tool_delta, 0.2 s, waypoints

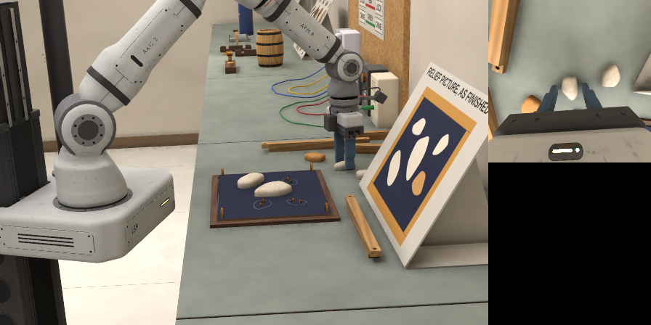R 211 513 1641, 0 100 0, 28 0 -96, 48. Camera 533, -1 30 96, 100 5 0

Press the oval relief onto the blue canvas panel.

R500500506
